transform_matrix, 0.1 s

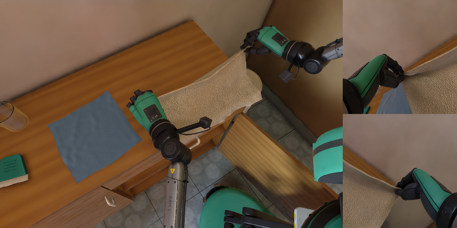R 254 -606 954, 50 -31 -81, 67 -45 59, 0, tips 16 40 125, 21 52 126, 2 51 125, -12 47 121, -28 49 109. L 525 -325 950, 43 -43 -80, -56 57 -60, 1, tips 16 -41 123, 21 -57 125, 4 -56 125, -12 -51 122, -27 -53 110. Camera 372 -41 1518, 11 -42 -90, -97 -24 -1
right matrix: 0.550 0.668 0.501 0.254 0.835 -0.452 -0.313 -0.606 0.018 0.590 -0.807 0.954; gripper: 0.000; thumb: 0.016 0.040 0.125; index: 0.021 0.052 0.126; middle: 0.002 0.051 0.125; ring: -0.012 0.047 0.121; little: -0.028 0.049 0.109
left matrix: -0.712 -0.557 0.428 0.525 -0.703 0.571 -0.425 -0.325 -0.007 -0.603 -0.797 0.950; gripper: 0.001; thumb: 0.016 -0.041 0.123; index: 0.021 -0.057 0.125; middle: 0.004 -0.056 0.125; ring: -0.012 -0.051 0.122; little: -0.027 -0.053 0.110

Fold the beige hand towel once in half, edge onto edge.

right matrix: 0.562 0.672 0.482 0.259 0.827 -0.466 -0.314 -0.609 0.014 0.575 -0.818 0.957; thumb: 0.019 0.074 0.107; index: 0.019 0.031 0.117; middle: 0.004 0.041 0.120
left matrix: -0.712 -0.567 0.415 0.529 -0.703 0.581 -0.411 -0.327 -0.008 -0.583 -0.812 0.957; gripper: 0.000; thumb: 0.019 -0.068 0.109; index: 0.020 -0.039 0.118; middle: 0.005 -0.049 0.121
